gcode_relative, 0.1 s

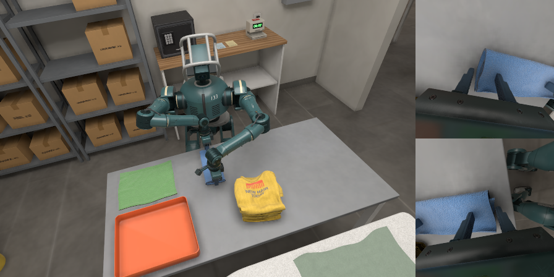R 291 -3 824, 15 3 -99, -97 -20 -15, 48. L 499 37 825, -15 -3 -99, -97 -20 15, 48. Base. Camera 1266 86 1818, -74 -6 -68, 0 100 -9

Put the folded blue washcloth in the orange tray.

G4 P0
